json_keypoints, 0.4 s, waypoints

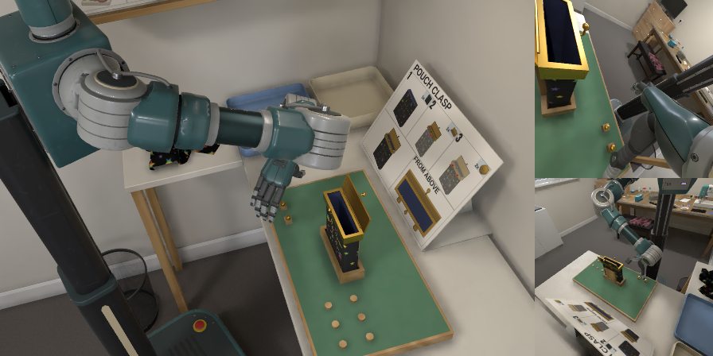R 392 -112 122, 0 0 -100, -91 -41 0, 96, tips 15 -36 106, 21 130 107, 4 130 108, -13 131 105, -31 125 84. Base. Camera -58 -823 1066, 34 61 -72, 82 -57 -9
{"arm": {"points": [392.3, -112.4, 241.8, 444.9, -88.5, 121.7, 339.2, -136.3, 122.0], "thumb": [14.9, -36.2, 106.1], "index": [21.4, 129.8, 107.1], "middle": [4.3, 130.0, 108.3], "ring": [-12.7, 130.8, 104.7], "little": [-30.6, 124.8, 83.6]}, "base": [0.0, 0.0, 0.000]}

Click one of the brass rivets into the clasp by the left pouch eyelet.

{"arm": {"points": [392.4, -111.8, 235.3, 445.2, -87.8, 115.3, 339.5, -135.6, 115.3], "thumb": [15.0, -35.2, 106.7], "index": [21.3, 129.6, 107.6], "middle": [4.3, 129.7, 108.3], "little": [-30.7, 124.9, 83.5]}, "base": [-0.1, -0.1, 0.000]}
